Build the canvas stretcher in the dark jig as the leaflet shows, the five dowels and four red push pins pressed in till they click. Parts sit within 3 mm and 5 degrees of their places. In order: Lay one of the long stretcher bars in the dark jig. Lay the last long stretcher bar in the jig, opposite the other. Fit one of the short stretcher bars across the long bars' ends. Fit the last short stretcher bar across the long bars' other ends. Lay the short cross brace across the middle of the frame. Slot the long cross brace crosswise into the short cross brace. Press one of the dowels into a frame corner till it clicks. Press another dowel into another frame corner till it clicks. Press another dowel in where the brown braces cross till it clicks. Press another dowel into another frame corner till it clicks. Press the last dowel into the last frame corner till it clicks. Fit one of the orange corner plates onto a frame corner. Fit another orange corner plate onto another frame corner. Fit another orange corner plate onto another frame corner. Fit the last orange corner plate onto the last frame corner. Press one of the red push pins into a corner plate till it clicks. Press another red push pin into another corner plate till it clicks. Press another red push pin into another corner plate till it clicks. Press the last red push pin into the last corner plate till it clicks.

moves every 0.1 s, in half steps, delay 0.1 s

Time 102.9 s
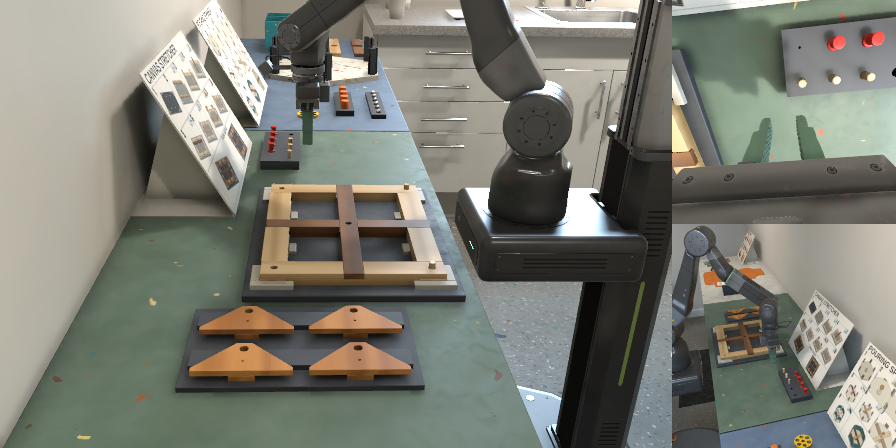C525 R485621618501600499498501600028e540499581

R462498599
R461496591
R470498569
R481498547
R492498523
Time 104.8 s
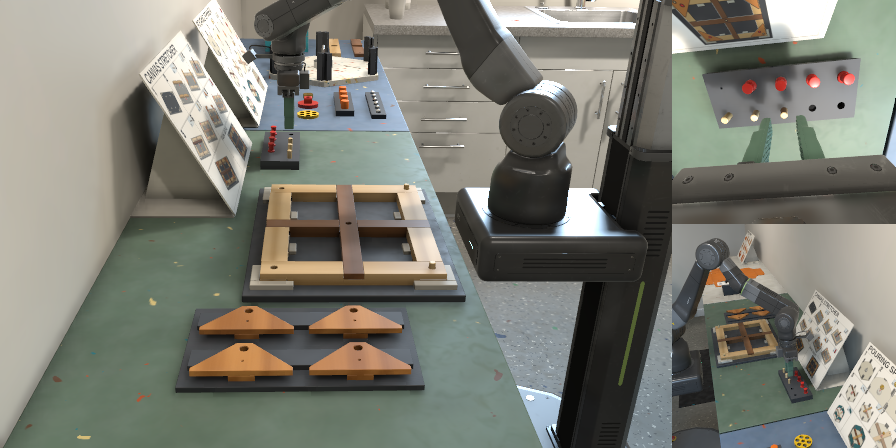C525 R476623640501600500498500600028e532508593

R505532497
R503524498
R502516496
R501508497
hold
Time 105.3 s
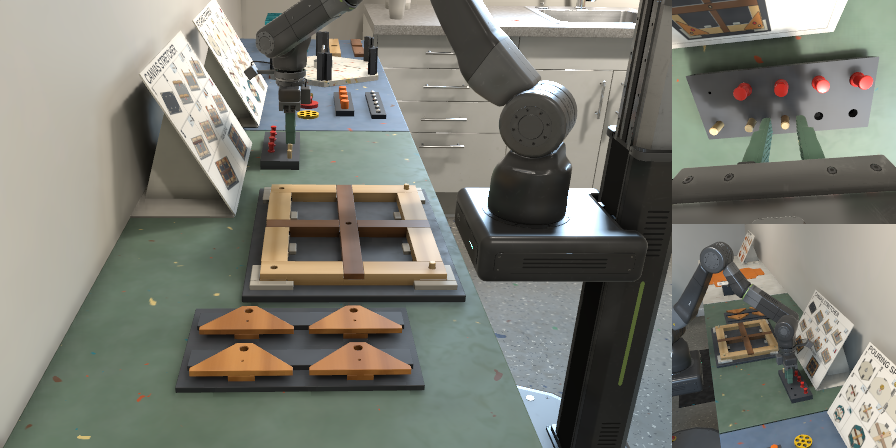C525 R477630640501600500498500600028e529510594

hold
R502498499501500502472
hold
hold
hold
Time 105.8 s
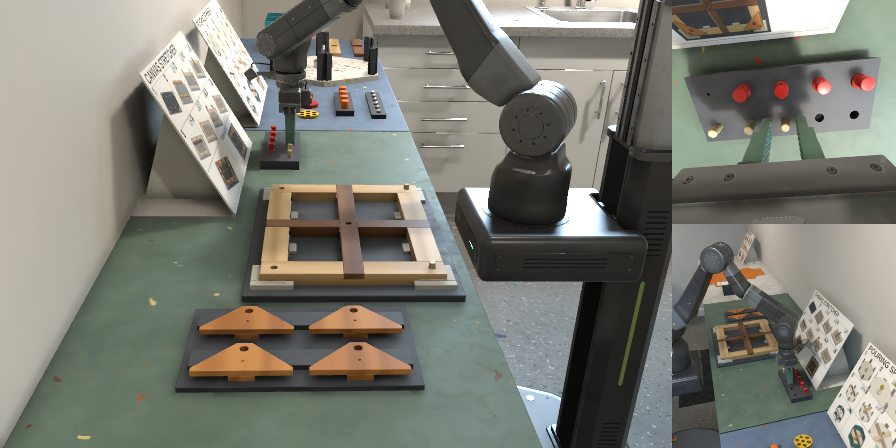C525 R477631640500600500498500600020e529510594

hold
hold
R503492498
R503464498
R507434493
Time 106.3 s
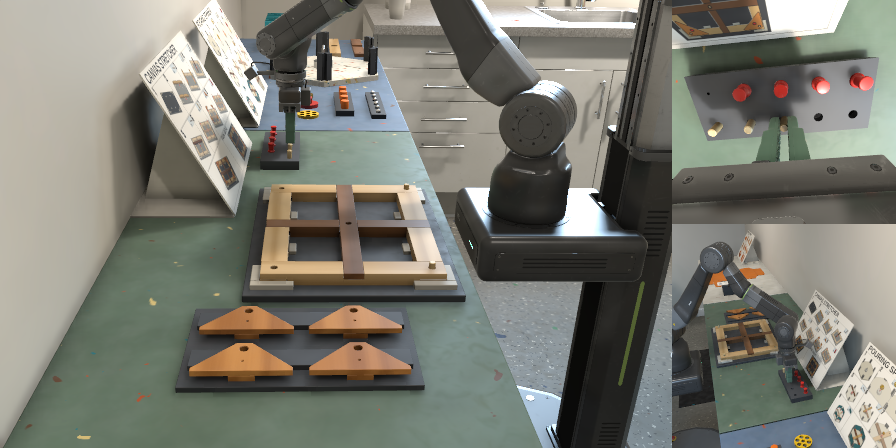C525 R477628640500600500498500600008e531509594

R514430461
R520444423
R527468401
R532488395
R534500391
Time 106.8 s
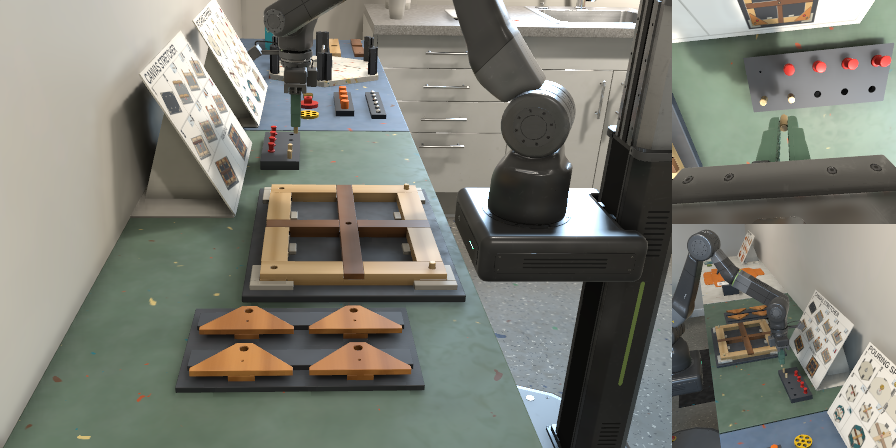C525 R482616621500600501498499600008e541498581

R532500388
R531500383
R531500383
R532500388
R531498391
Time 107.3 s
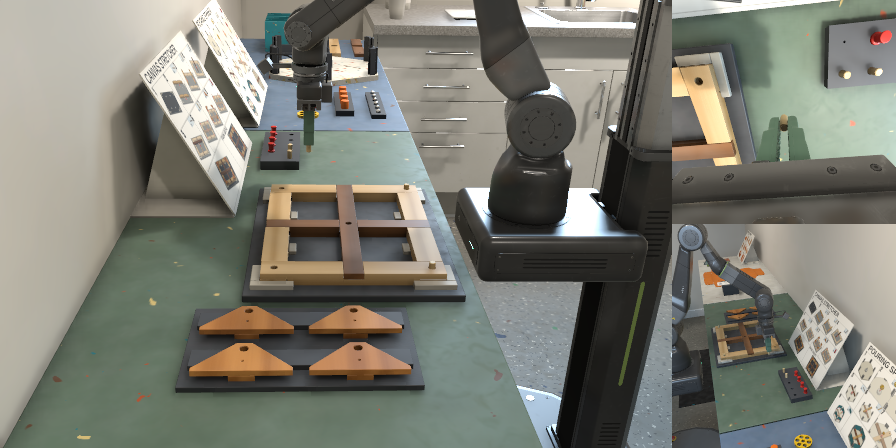C525 R489617593500600501498499600008e549493569

R531496391
R533496387
R535498386
R535500386
R535500388
